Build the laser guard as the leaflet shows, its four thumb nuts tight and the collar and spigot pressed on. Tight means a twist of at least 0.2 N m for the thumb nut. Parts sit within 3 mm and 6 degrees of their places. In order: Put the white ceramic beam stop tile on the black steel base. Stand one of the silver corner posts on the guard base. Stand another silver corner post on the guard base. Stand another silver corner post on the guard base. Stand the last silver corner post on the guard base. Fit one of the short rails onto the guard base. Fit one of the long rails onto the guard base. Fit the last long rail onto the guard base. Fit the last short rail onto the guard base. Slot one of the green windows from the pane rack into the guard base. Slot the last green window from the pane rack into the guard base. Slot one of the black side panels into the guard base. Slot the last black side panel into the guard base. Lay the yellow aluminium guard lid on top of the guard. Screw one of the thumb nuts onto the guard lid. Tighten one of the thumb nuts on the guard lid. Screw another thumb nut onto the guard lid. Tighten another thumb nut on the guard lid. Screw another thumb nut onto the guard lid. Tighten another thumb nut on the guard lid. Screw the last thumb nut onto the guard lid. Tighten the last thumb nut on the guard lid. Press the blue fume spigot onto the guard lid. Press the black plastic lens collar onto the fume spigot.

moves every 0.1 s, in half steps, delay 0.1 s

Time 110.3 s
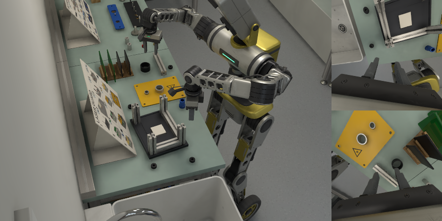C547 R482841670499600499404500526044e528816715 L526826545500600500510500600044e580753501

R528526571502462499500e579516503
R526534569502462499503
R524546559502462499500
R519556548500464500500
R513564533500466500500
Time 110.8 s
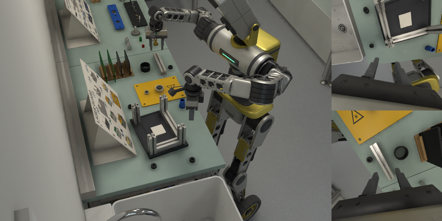C547 R489850688500600500400500492047e549820716 L526826545500600500510500600044e580753501

R506564521501468502500
R504554509503478501500
R501538502502490499500
R499518498500496500500
hold
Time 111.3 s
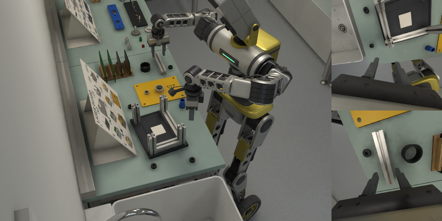C547 R491864692500600500404500473047e558821714 L526826545500600500510500600044e580753501

R500500500
hold
R500502500
R500512500
R500524500
R501536502500502500500e506522487
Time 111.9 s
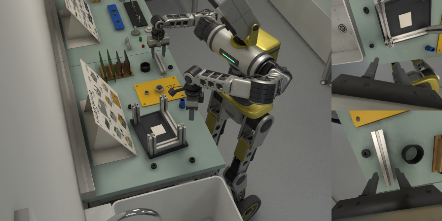C547 R491866692500600500404500472047e558821714 L526826545500600500510500600044e580753501

R500542500e507536480
R500536500e504530483
R500526500
hold
hold
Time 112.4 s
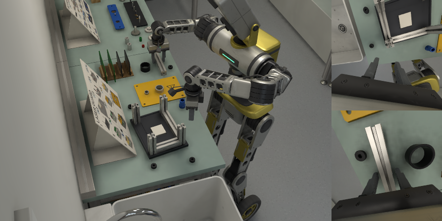C547 R491874692500600500404500473047e560827711 L526826545500600500510500600044e580753501

hold
R500500500500500500460
R500500500500500500460
R500500500500500500460
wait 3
R500486500 L508502488500496500500
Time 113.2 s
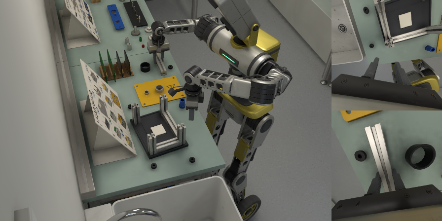C547 R491874692500600500404500473030e560827711 L526826545500600500510500600044e580753501

R499468496 L520506475500490500500
R495448483 L535510454500480500500
R493438466 L548512436500472500500
R486444439 L555516422500468500500
R480458413500502500500 L560518418500466500500e588516467
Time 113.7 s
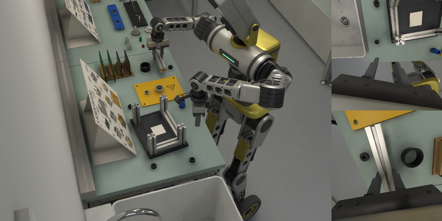C547 R490865688500600500404500473030e556825712 L533828536500600500496500600044e590755496

R475470400e408486507 L562518417500464500500
R474478398497502499500e398468509 L562516417500464500500
R475482396497502499500e389462502 L562518417499464498500e594552477
R477482393 L562518417499466498500e589562481
R475480394 L558518419497468499500e586562489
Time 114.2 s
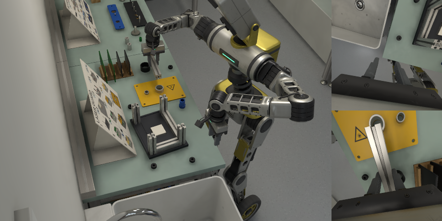C547 R484857663500600500403500475030e531820714 L549833514500600501464499593044e615763488

R476482398498502501500 L553514427498470501500e573554499
R478484408 L537510448500478500500
R480484418 L522506468499486498500
R480484422497502499500e414346435 L512504482499492498500
R478484418 L507502491
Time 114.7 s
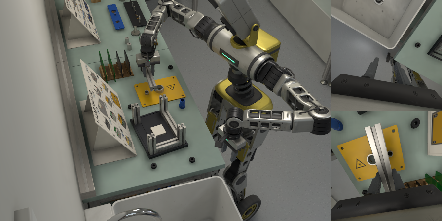C547 R478853638500600501403500476030e500793706 L560836498500600501444499583044e632775487

R481486415
R484488433496500501500
R489492457
R494496479
hold
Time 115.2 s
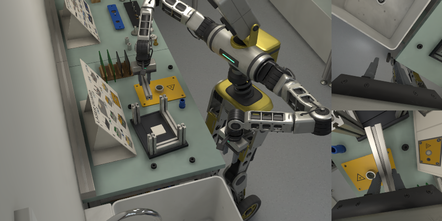C547 R474850620500600501403500477030e486768686 L561837496500600500442500582044e633775488

hold
R500498500
B500500502
B500500514
L500500500 B500500531
R501498497 L502500499 B500500547
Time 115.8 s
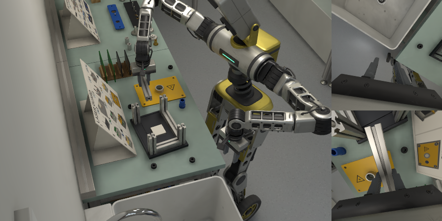C547 R474850618500600500403500476030e485768684 L563836496500600500441500581044e634775488

B500500553
R501498497 L502500499 B500500549
B500500535
B500500516
R499498503 L498500501
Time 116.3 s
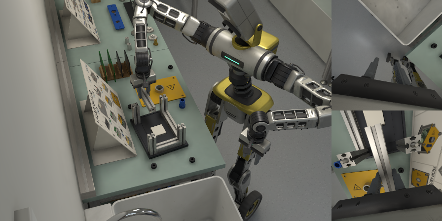C547 R474850598500600500408500460030e474768665 L582836493500600500429500570044e654775497

hold
hold
L500500500
hold
hold
R505488496500502500500
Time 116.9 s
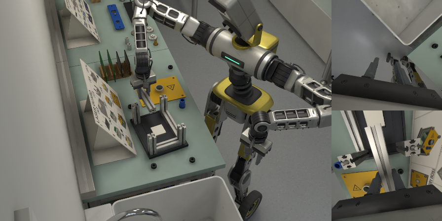C547 R474850598500600500409500459030e474768665 L583836493500600500428500570044e654775498

R512474491500506500500
R519454484500508500500
R522444480500510500500
R519452484500510500500
R514466488500508500500
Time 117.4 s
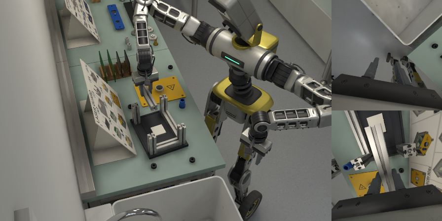C547 R477842595500600500406500465030e475764663 L583836493500600500428500570044e654775498

R509482494
hold
hold
hold
B500500505
B500500519
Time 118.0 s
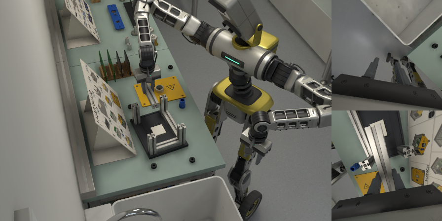C547 R479838593500600500405500468030e475761662 L583836493500600500428500570044e655775498

R499498498 L502500499 B500500537
B500500550
R501498497 B500500552
B500500544
B500500528
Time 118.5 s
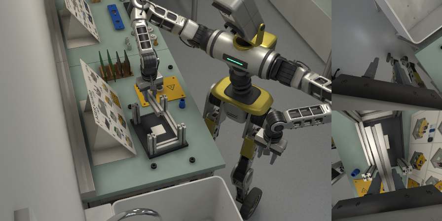C547 R483838579500600500410500456030e470761646 L599837493500600500420500560044e669775507

hold
R499500503 L498500501
hold
hold
hold
